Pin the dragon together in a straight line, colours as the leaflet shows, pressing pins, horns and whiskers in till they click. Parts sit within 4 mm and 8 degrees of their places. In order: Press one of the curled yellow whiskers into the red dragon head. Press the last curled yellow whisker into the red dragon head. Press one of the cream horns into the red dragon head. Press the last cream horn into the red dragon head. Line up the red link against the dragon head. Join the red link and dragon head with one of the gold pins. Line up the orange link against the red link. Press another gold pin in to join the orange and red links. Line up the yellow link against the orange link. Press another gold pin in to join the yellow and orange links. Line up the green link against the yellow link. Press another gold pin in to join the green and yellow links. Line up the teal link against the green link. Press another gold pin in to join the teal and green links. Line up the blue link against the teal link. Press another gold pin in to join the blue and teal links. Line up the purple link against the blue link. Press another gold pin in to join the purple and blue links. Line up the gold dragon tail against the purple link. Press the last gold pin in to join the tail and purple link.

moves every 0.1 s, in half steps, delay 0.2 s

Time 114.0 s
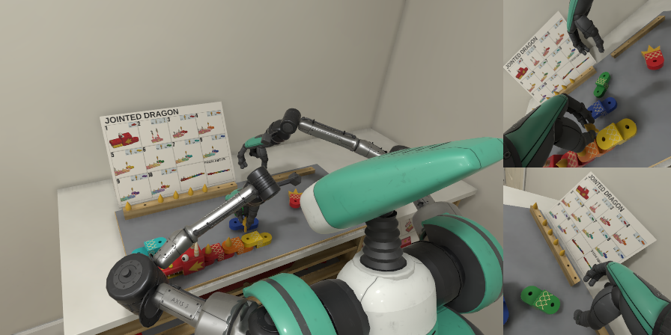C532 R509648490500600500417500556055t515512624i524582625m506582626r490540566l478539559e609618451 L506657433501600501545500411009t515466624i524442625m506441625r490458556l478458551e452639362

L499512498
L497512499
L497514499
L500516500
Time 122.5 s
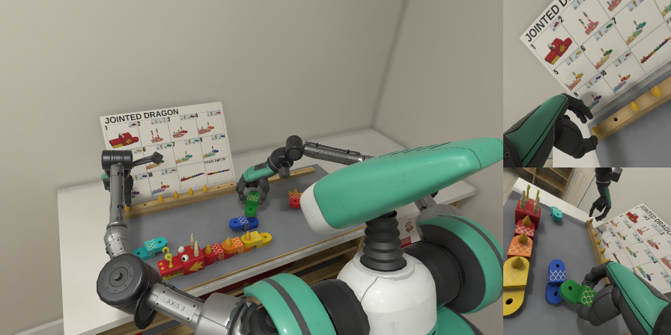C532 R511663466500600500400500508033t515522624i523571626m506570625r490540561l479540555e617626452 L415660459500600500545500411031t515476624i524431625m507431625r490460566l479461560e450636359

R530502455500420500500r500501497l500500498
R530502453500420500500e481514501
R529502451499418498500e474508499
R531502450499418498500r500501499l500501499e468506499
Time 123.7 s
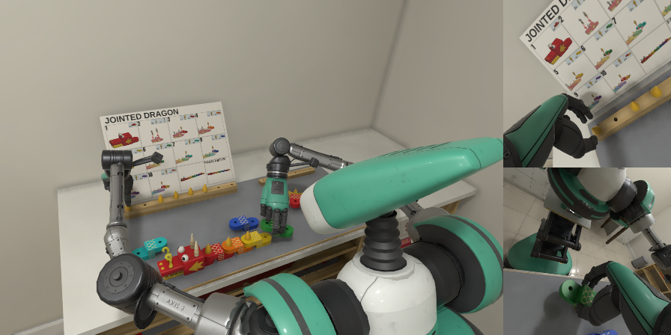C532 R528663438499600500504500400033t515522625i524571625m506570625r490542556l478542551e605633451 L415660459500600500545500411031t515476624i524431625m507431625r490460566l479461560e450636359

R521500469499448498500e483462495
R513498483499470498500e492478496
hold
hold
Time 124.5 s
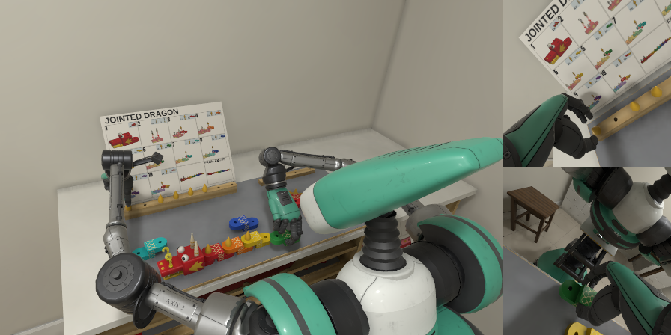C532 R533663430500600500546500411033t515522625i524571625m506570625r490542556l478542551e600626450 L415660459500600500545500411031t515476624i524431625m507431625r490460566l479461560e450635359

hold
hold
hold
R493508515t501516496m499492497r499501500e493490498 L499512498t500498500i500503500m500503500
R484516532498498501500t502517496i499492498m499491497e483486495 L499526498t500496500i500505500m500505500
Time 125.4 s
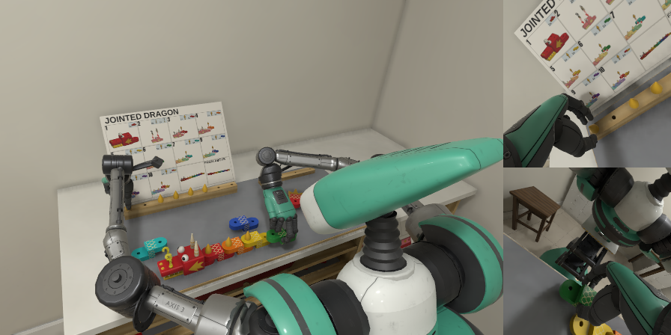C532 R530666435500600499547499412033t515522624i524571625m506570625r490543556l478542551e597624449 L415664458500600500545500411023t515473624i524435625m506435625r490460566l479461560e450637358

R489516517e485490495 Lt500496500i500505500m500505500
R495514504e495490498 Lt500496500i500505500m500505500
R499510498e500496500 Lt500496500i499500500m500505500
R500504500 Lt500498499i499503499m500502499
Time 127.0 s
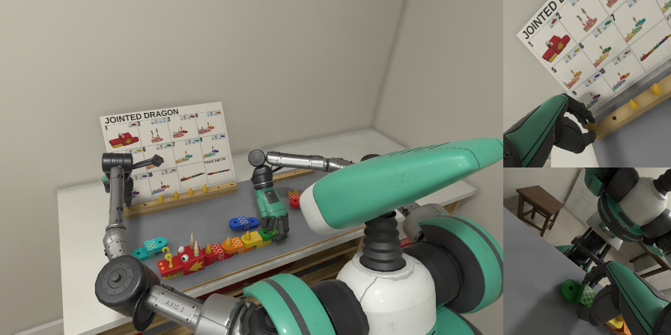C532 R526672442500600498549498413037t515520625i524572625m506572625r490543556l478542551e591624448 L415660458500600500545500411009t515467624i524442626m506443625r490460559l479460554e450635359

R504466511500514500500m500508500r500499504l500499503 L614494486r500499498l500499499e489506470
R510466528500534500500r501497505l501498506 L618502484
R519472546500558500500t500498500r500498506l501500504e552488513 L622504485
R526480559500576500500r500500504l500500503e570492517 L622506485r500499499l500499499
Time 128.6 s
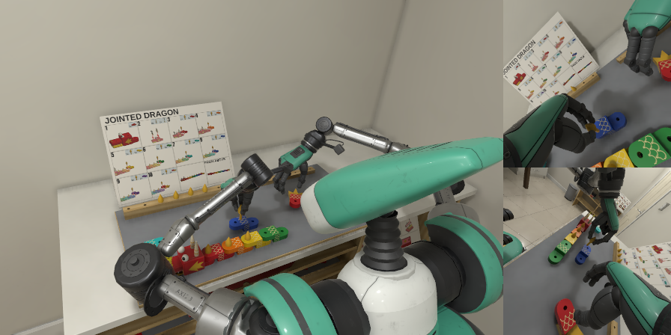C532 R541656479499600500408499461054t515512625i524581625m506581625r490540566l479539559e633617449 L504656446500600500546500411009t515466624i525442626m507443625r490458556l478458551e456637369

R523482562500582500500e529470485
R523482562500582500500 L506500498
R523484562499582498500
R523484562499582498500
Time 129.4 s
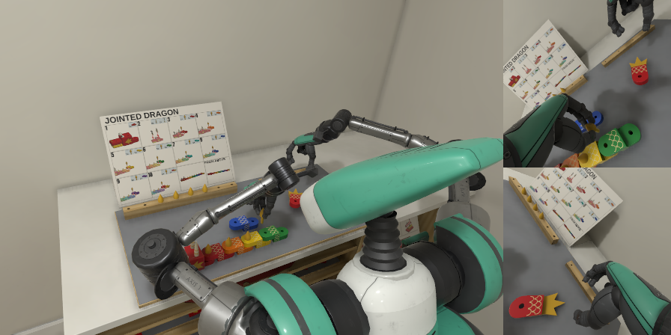C532 R551650505499600499428500569054t515512625i524581625m506581625r490540566l479539559e641607444 L517657444501600499545499411009t515466624i525442626m507443625r490458556l478458551e461635376

R504498516501520497500
hold
hold
hold
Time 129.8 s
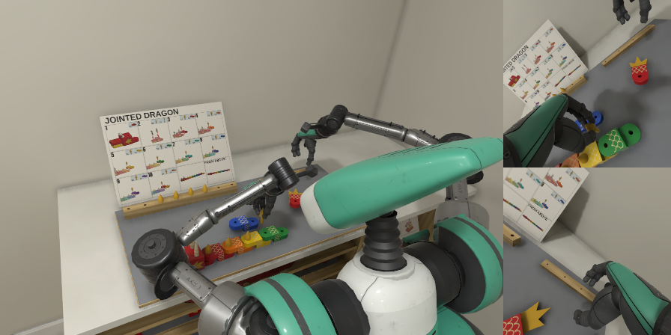C532 R554648513499600500452500588054t515512625i524581625m506581625r490540566l479539559e637603444 L517657444501600499545499411009t515466624i525442626m507443625r490458556l478458551e461635376

hold
hold
L506500487502500499500e493490494
R502498499 L509500473504500499500e486482486
L513504465504500499500e486486484
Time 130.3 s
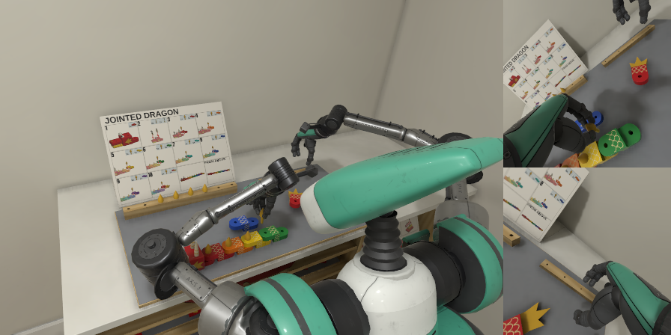C532 R554648513500600500453500588054t515512625i524581625m506581625r490540566l479539559e637603444 L517657444501600499545499411009t515466624i525442626m507443625r490458556l478458551e461635376

L510506469504500499500
L509510479
L505512490
L501512497
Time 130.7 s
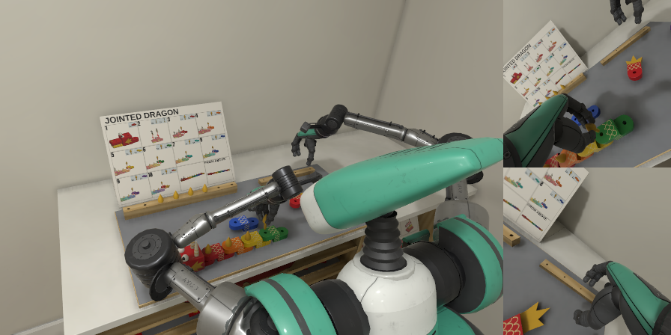C532 R554648512500600500452500588054t515512625i524581625m506581625r490540566l479539559e637603444 L519658438502600502545501411009t515466624i525442626m506443625r490458556l478458551e458633373

L497512499
L497514499
L498516501
L500512500
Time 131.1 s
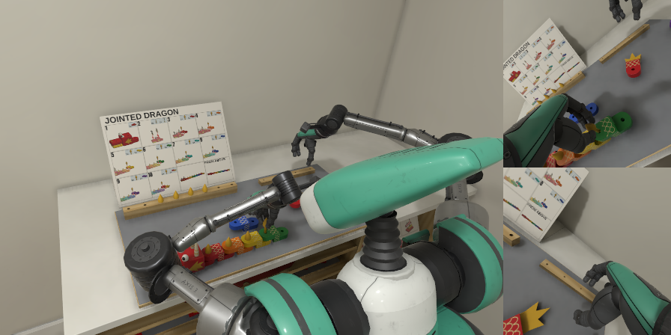C532 R554648513500600500452500588054t515512625i524581625m506581625r490540566l479539559e637603444 L519661437502600502545501411009t515466624i525442626m507443625r490458556l478458551e458634372

hold
hold
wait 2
L502500499t501482494i497511496r499499500
L504504499t501481493i497512495m499509496
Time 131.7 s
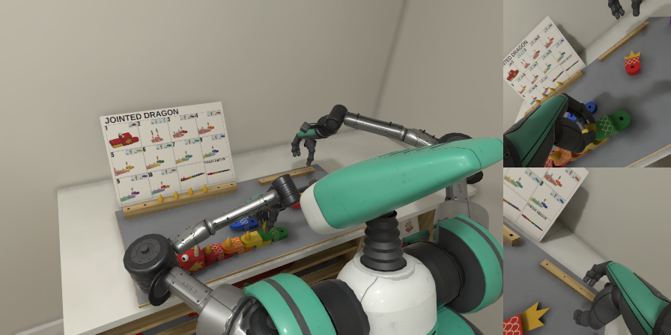C532 R554648512500600500452500588054t515512625i524581625m506581625r490540566l479539559e637603444 L519663437502600502545501411009t515466624i525442626m506443625r490458556l478458551e457636372

L504514499
L502524499
L500532500t502481493
L500534500
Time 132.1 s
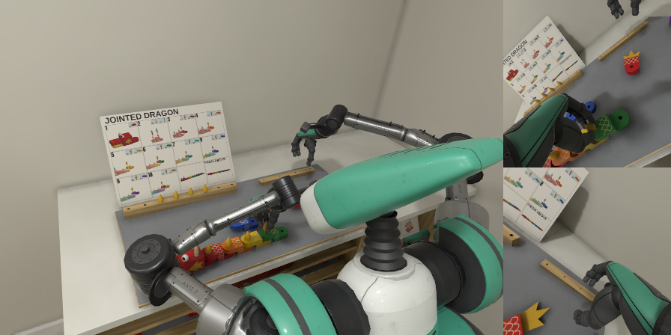C532 R554648512500600500452500588054t515512625i524581625m506581625r490540566l479539559e637603444 L520664437502600502545501411008t514466624i525442626m506443625r490457556l478458551e458636372

L499530498
hold
hold
L500512500t502485495i498508497m500507497
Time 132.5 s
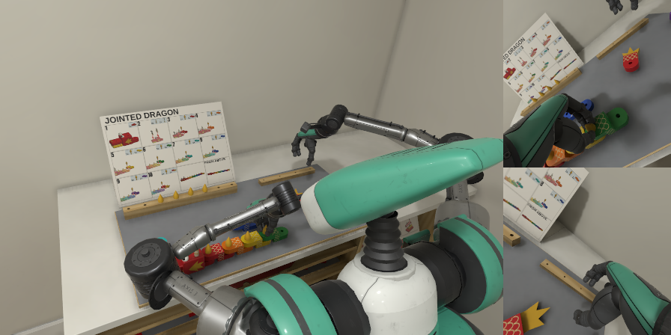C532 R554648512500600500452500588054t515512625i524581625m506581625r490540566l479539559e637603444 L520667437502600503545502411008t514466624i525443625m506444625r489457556l478458551e457638371

L500508500t501495499i499503499m500502499
L500506500t500501500i500499500m500499500
Lt500501500
Lt500502500i500498500m500498500
L499504498t500502500i500497500m500497500
L499498498t500506500i500492500m500492500r500501501l500501501
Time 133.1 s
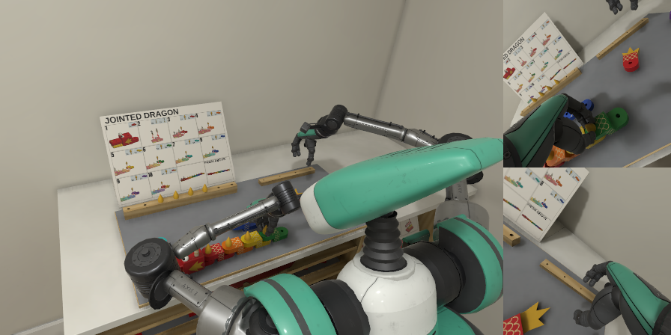C532 R554648512500600500452500588054t515512625i524581625m506581625r490540566l479539559e637603444 L520667437502600502545501411011t514468624i525442625m506442625r489457556l478458551e458638372

L497488499500502500500t501513500i501485500m500484500r500501502l501502504
L491472499500510500500t501516500i499478499m500480500r500502506l500501503
L480462497500522500500t501516500i499483499m500483500r500501504l501502505e478480470
L459464492500546500500t500509500i499491500m500491500r501503504l500500503e458484432
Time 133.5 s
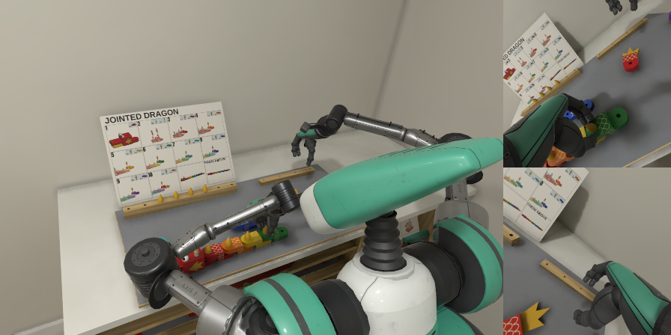C532 R554648513500600500452500588054t515512625i524581625m506581625r490540566l479539559e637603444 L520666437502600502544501410030t515476624i525431625m506431625r490458558l478459553e457638372

L439472486500568500500r501502503l500500503
L425480483500580500500r500501503l500500502
L424484483502582499500r500500502
L424490483502582499500r500499503l501501502
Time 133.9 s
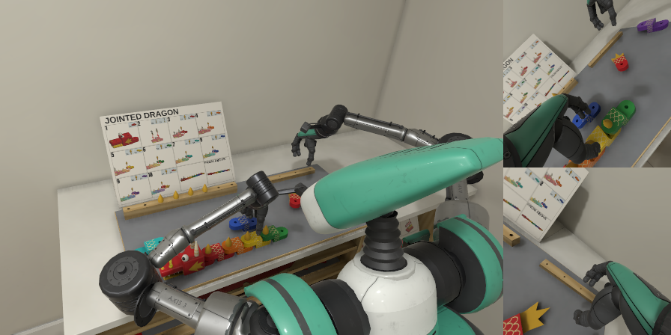C532 R554648512500600500452500588054t515512625i524581625m506581625r490540566l479539559e637603444 L511660435502600501511501401055t515488624i524418625m506419625r491461563l478460557e450635360

L426494485500582500500r500499501
L424496485499582498500r500499501
L424496485499584498500
L425496483502584499500r500500501
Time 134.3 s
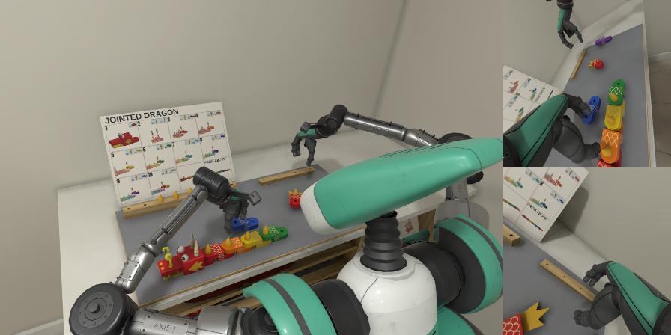C532 R554648512500600500452500588054t515512625i524581625m506581625r490540566l479539559e637603444 L496658432501600500455500411055t515488624i524418625m506419625r490460565l479461559e445637342

L427496482502584499500
L428496484500582500500e508498540
L428496484498584501500e510492552
L430496483501584502500
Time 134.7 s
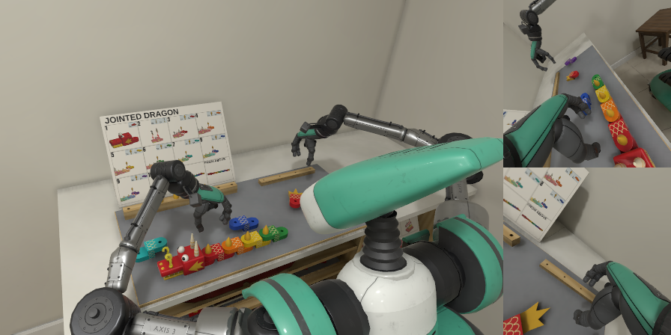C532 R554648512500600500452500588054t515512625i524581625m506581625r490540566l479539559e637603444 L481657429502600500413502450055t515488624i524418625m506419625r490460566l479461559e445639342

L432498483501582502500
L441498485499570503500e515476552
L451500488499558503500e511456536
L458500490499552503500e508430521
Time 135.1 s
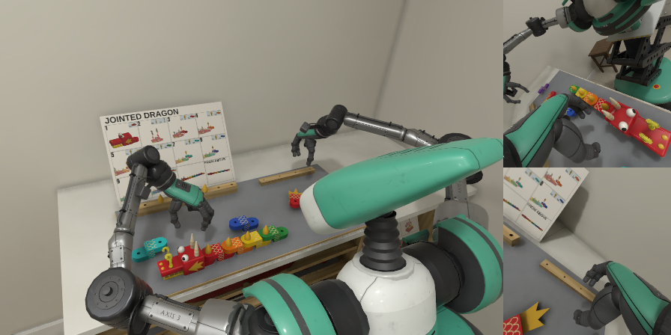C532 R554648513500600500452500588054t515512625i524581625m506581625r490540566l479539559e637603444 L466656426502600500400502504055t515488624i524418625m506419625r490460566l479461559e447638352

L458506490499550503500e509412518
L456514491499550503500e516408522
L454518491501550502500e524414525
L451520488503554503500e531418531
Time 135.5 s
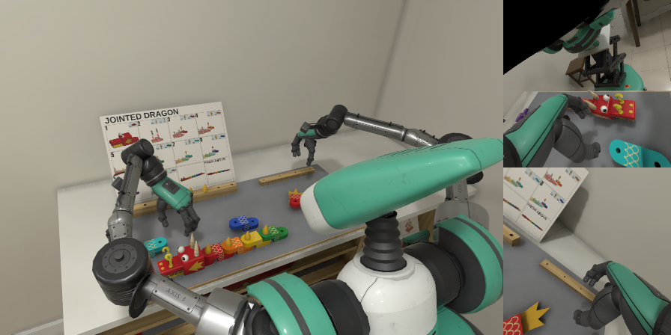C532 R554648512500600500452500588054t515512625i524581625m506581625r490540566l479539559e637603444 L458657424501600499408501540055t515488624i524418625m506419625r490460566l479461559e449625358

L446524486503560503500e538428539
L442524487501564502500e541450540
L448522487499558503500e530472536
L460522489499544503500e516492522
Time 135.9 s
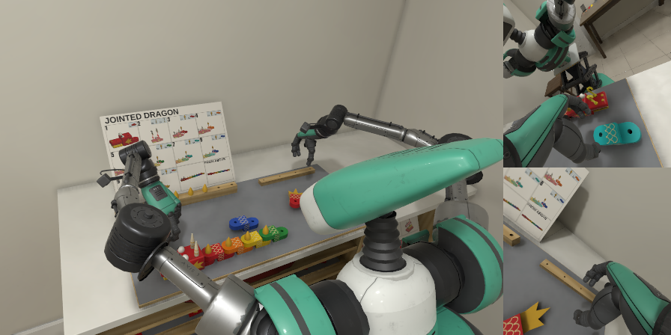C532 R554648513500600500452500588054t515512625i524581625m506581625r490540566l479539559e637603444 L447662422501600500430500572055t515488624i524418625m506419625r490460566l479461559e455609364

L478516493499526503500e507500512
L492508496e501502504
Le499500503
L500500500500500500500
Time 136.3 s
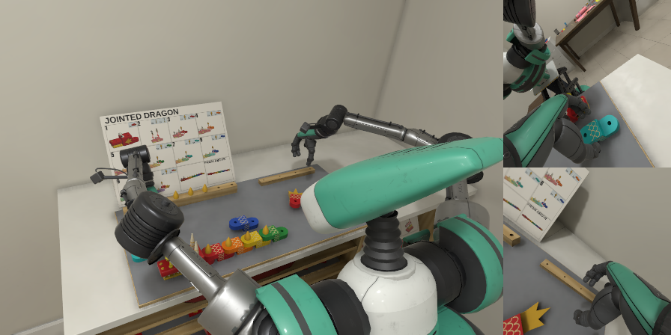C532 R554648512500600500452500588054t515512625i524581625m506581625r490540566l479539559e637603444 L440665420500600500451500587055t515488624i524418625m506419625r490460566l479461559e460606369

hold
L500500500
hold
hold
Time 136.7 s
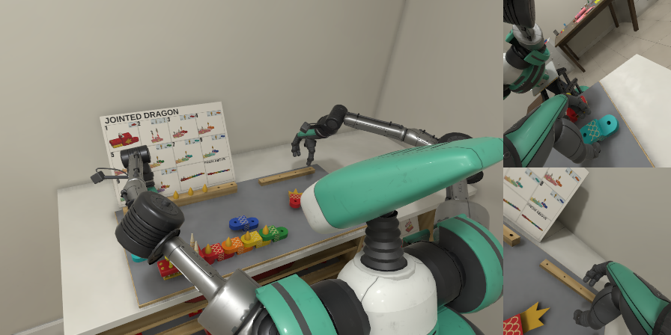C532 R554648513500600500452500588054t515512625i524581625m506581625r490540566l479539559e637603444 L440665421500600500451500587055t515488624i524418625m506419625r490460566l479461559e460606369

L503514497t500496500i499504500m501503500
L504528494500498500500t500494500i499505500m501504500e488516490
L504538494i500505500m500504500e483526489
L501534497t500496500i500505500m500504500e485530493
L500520500t500496500i500505500m500504500
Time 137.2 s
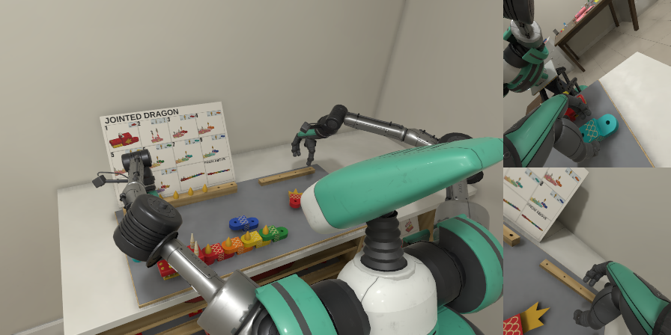C532 R554648512500600500452500588054t515512625i524581625m506581625r490540566l479539559e637603444 L441669420500600500451500587047t515484624i523422625m507422625r490460566l479461559e459607368

Li500505500m500504500
Lt500497500i500505500m500504500
Lt500497500i500504500m500504500
Lt500497500i500505500m500504500
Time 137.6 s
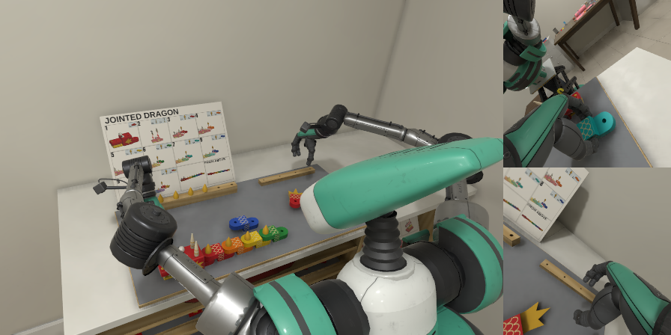C532 R554648512500600500452500588054t515512625i524581625m506581625r490540566l479539559e637603444 L441673420500600500451500587038t515480624i524428625m506426625r490460566l479461559e457611367

L502498499t500501500i500499500m500504500
L509488501500492500500t500498500i500501500m500501500
L517478506500484500500t501491499i499503499m500502499r500499498l500500499
L533472515500468500500t501485497i499507498m500504498r500500497l500500497e497502491
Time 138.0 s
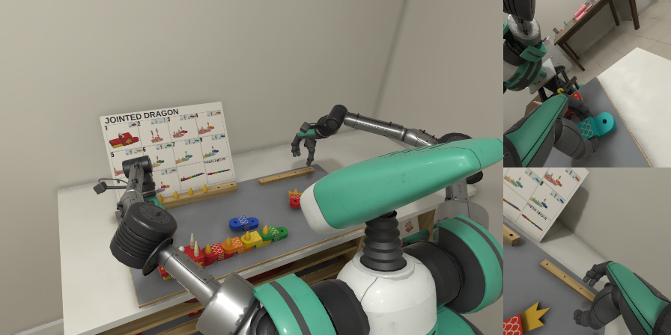C532 R554648513500600500452500588054t515512625i524581625m506581625r490540566l479539559e637603444 L441672420500600500450500587036t515481624i524430626m506430625r490460566l479461559e457611367

L549472523500454500500t501485497m500505498l501500497e495502491
L563470526499438498500t501486497i499508498m500507498r500500497e493494481
L573466531501430497500r500500497l501499498e488490474
L578466533501426497500l500500498e484496468
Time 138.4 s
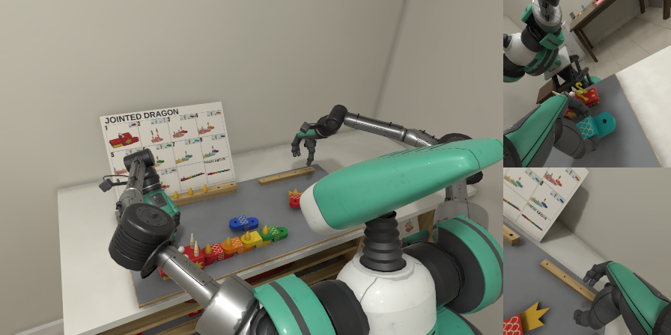C532 R554648513500600500452500588054t515512625i524581625m506581625r490540566l479539559e637603444 L449667423499600500431500572034t515478624i523430625m507429625r490460563l479461557e456611366

L578468533499424498500r500500497l500500498e480504463
L579474535499422498500r500500497l500500498e479504454
L579482535502422499500e477510455
L581490534502422499500r500499498l500499498e480506456
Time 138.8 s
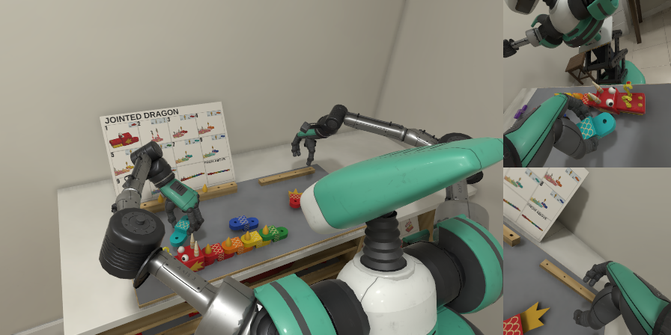C532 R554648512500600500452500588054t515512625i524581625m506581625r490540566l479539559e637603444 L464661430500600499404500528033t515478624i523430625m507430625r491460560l479460554e454610361

L581498534502422499500e483498459
L581502536504422499500e493484464
L581504536504420499500r499499498l500499499e499476473
L583504535503420497500e506466483
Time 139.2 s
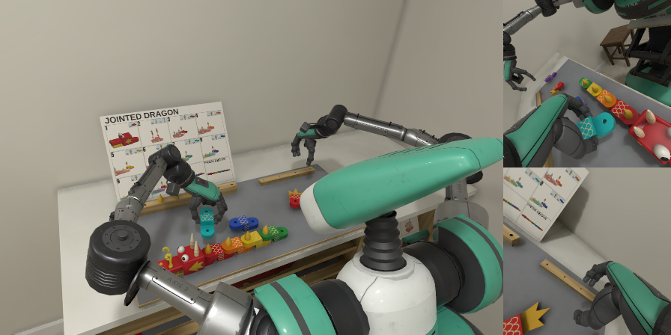C532 R554648513500600500452500588054t515512625i524581625m506581625r490540566l479539559e637603444 L480660437499600499403499475033t515478624i523430625m507430625r491459558l479459552e450610353

L583504535502422499500e513460495
L581504534502424499500e519462512
L581502534504424499500i500508499r500498499e530452523
L578504533504428499500e551428534
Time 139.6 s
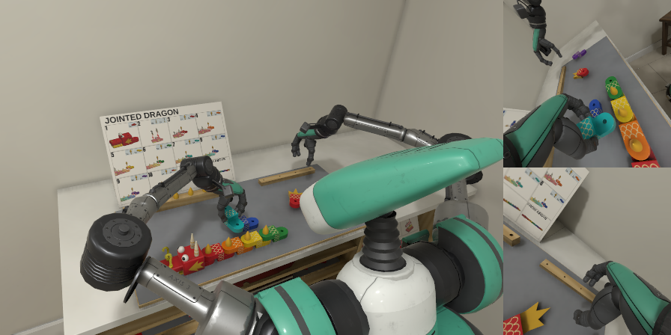C532 R554648513500600500452500588054t515512625i524581625m506581625r490540566l479539559e637603444 L497661444499600499430499428033t515478624i523430625m507430625r490459556l478459551e451604350

L576502534502430499500e574410545
L576502532503430501500e580426556
L578504531503428501500e575456566
L581504534502426499500e572486580
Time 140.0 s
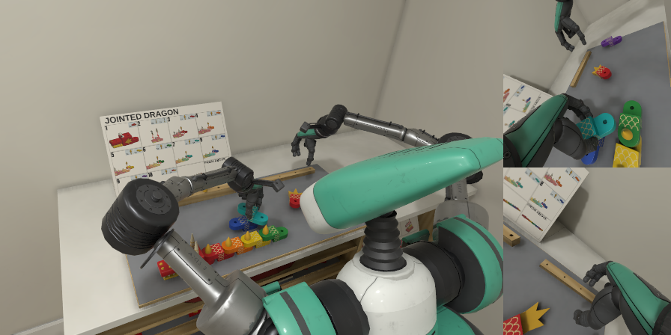C532 R554648513500600500452500588054t515512625i524581625m506581625r490540566l479539559e637603444 L512662450501600499474499404033t515478624i524430626m507430625r490457556l478459551e461591356

L583504535500422500500e578504591
L576506532500428500500e577516587
L563504526501442502500e564526575
L542502516501462502500e540526549
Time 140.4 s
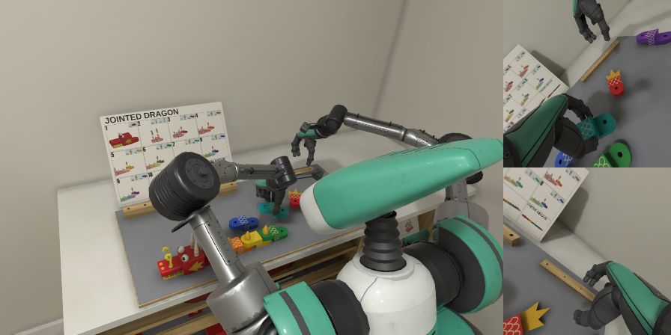C532 R554648512500600500452500588054t515512625i524581625m506581625r490540566l479539559e637603444 L528663457501600499525499403033t515478624i524430626m507430625r490457556l478459551e476586372

hold
L504502500502496499500
hold
L499498498500500500500
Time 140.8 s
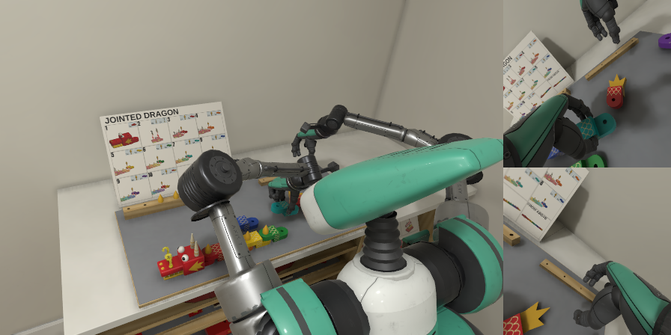C532 R554648513500600500452500588054t515512625i524581625m506581625r490540566l479539559e637603444 L535664460500600500546500411033t515478624i524430626m507430625r490457556l478459551e485591382

hold
hold
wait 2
L506508483502498499500
L512518468503498497500e487508499
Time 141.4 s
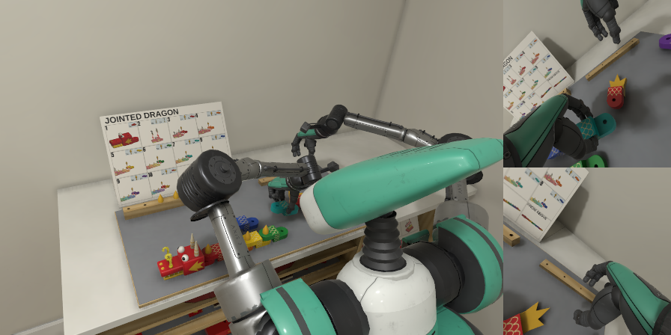C532 R554648513500600500452500588054t515512625i524581625m506581625r490540566l479539559e637603444 L535664460500600500546500411033t515478624i524430626m507430625r490457556l478459551e485590382

L517528453503496497500e477520500
L516528451503496497500
L515526454
L511518466502498499500
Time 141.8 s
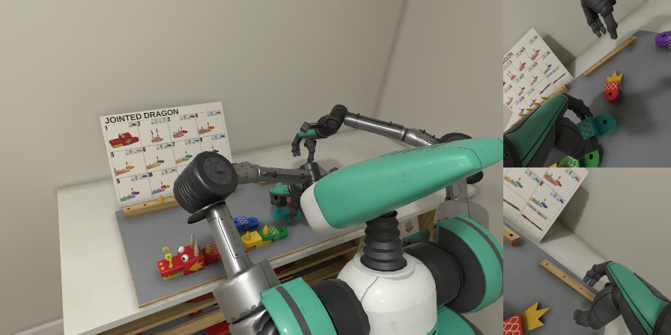C532 R554648513500600500452500588054t515512625i524581625m506581625r490540566l479539559e637603444 L537666454501600502548501412033t515478624i524430626m507430625r490457556l478459551e483592382

L508518480502498499500
L501518491
L499512498
hold
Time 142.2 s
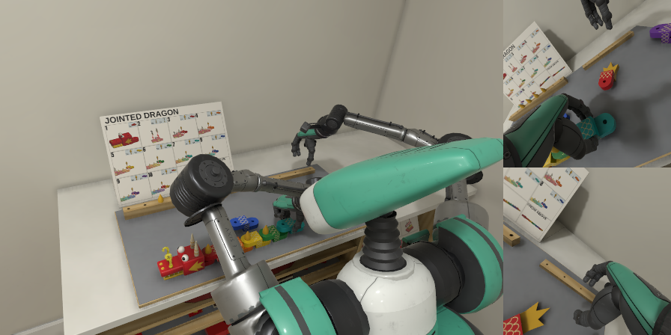C532 R554648512500600500452500588054t515512625i524581625m506581625r490540566l479539559e637603444 L539671447502600504549502413033t515478624i524430626m507430625r490457556l478459551e481593382

hold
hold
L500498500t501493499i499504499m499503499
Lt499500500i500501500m500501500
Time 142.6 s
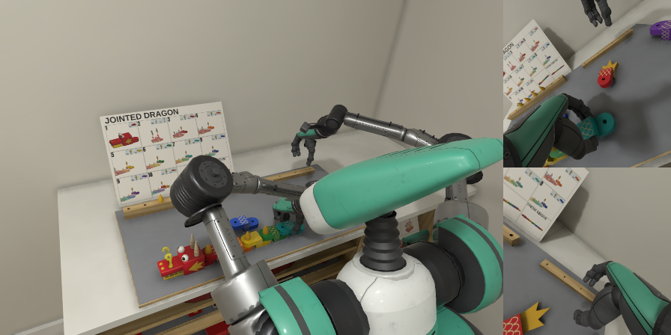C532 R554648512500600500452500588054t515512625i524581625m506581625r490540566l479539559e637603444 L539673447502600504550502413033t515478624i524430626m507430625r490457556l478459551e481594382

L500496500t500501500i500499500m500499500
L500494500t500501500i500498500m500498500
L500488500t500501500i500497500m500497500
L500482500t500502500i500497500m500497500
L494468502t500504500i500496500m500496500
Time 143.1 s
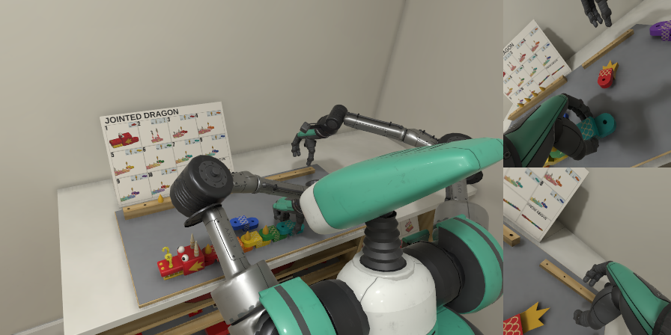C532 R554648513500600500452500588054t515512625i524581625m506581625r490540566l479539559e637603444 L539672447502600503549502413037t515480624i524429626m507428625r490457556l478459551e481594382

L482458509t500502500i500495500r500502502l500501502e489484481
L448464528i500497500r500501504l501503503e474492476
L417478546498502501500r500503505l500502505e463506475
L399490554r500501506l500501503e458518477
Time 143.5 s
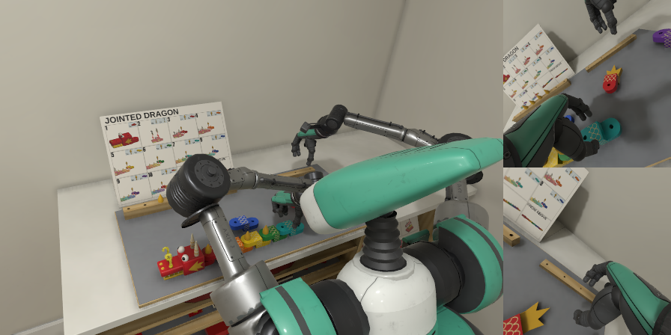C532 R554648513500600500452500588054t515512625i524581625m506581625r490540566l479539559e637603444 L537666448502600504549502413044t515483624i524424626m507424625r490458557l478459552e480592380

L397492557498502501500l500500502e463520482
L397492557499502503500r500500504l501500502e467522485
L399492554e472522489
L397492555501502502500r500500502e478520491
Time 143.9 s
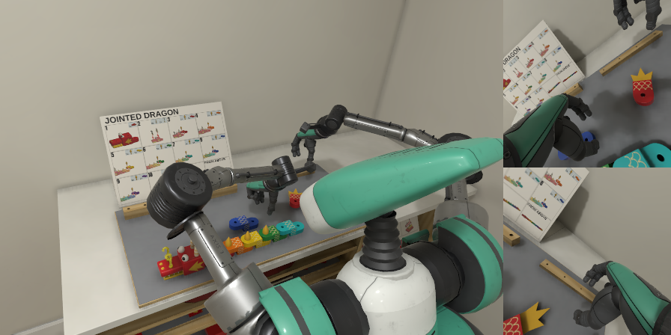C532 R554648513500600500452500588054t515512625i524581625m506581625r490540566l479539559e637603444 L517663460502600502548500412045t515483624i524423626m507423625r490460563l478461556e472594375

L397492555501502502500r500500502l500500502
L397492555501502502500
L399494554499502503500
L399492556
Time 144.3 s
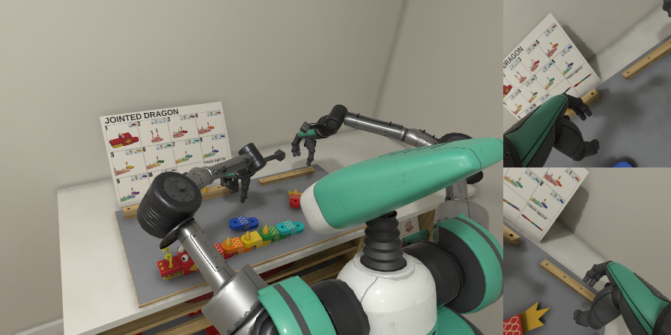C532 R554648513500600500452500588054t515512625i524581625m506581625r490540566l479539559e637603444 L496662471501600501547500412045t515483624i524423626m507423625r490460566l479461558e468598374

L402492553500502500500e506524521
L419496545501502502500
L438498534
L469498520
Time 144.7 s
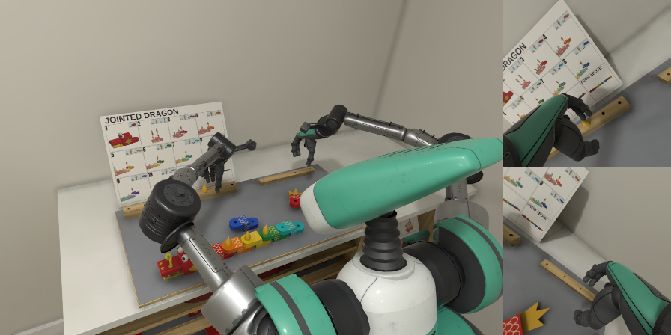C532 R554648513500600500452500588054t515512625i524581625m506581625r490540566l479539559e637603444 L476661483501600500545499411045t515483624i524423626m507423625r490460566l478461559e467605377

hold
hold
L502500499500500500500
hold
